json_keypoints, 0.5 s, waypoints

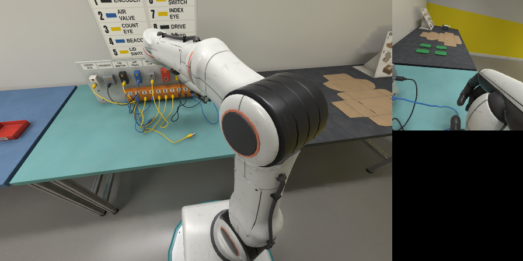R 578 31 1014, 36 -14 -92, -38 -92 0, 12, tips 24 43 155, 25 91 156, 9 61 105, -14 57 93, -30 55 84. Base. Head -8 49. Camera 18 146 1407, 65 -9 -75, -14 -99 0
{"arm": {"points": [535.3, 48.0, 1124.7, 584.5, 45.8, 1014.1, 572.2, 15.9, 1013.9], "thumb": [24.3, 42.6, 155.0], "index": [24.9, 90.9, 156.5], "middle": [8.6, 61.5, 105.1], "ring": [-14.3, 57.3, 93.4], "little": [-30.2, 55.2, 84.2]}, "base": [0.0, 0.0, 0.000], "head": [-0.135, 0.849]}

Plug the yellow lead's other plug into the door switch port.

{"arm": {"points": [466.8, 127.6, 1068.2, 505.3, 100.4, 956.7, 478.7, 82.0, 956.7], "thumb": [24.4, 42.6, 154.9], "index": [25.6, 90.4, 156.4], "middle": [8.5, 61.7, 105.4], "ring": [-14.3, 57.2, 93.5], "little": [-29.7, 55.1, 83.8]}, "base": [-0.2, 0.0, 0.000], "head": [-0.133, 0.849]}
